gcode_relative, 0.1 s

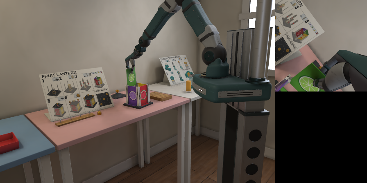R 478 -406 234, 1 -11 -99, 76 -64 8, 0, tips 15 38 125, 21 53 126, 4 52 125. Base. Camera 454 1012 437, -1 -97 -24, -100 2 -4

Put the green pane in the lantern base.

G91 G1 X-0.2 Y-0.8 Z-10.1
M100 (middle) 0.5 1.0 -0.2
